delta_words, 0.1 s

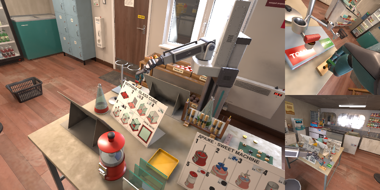R 21 782 1421, 1 100 0, -97 1 24, 7, tips 15 38 121, 21 60 122, 4 58 124, -12 54 119, -27 56 107. Base. Camera 845, 4 55 83, 100 -7 0

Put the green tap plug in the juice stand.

R left 13 up 28 near 2 ccw 8 tipright 1 close 7t501520491i499488496m501490496r500500500l500500500 B500500500
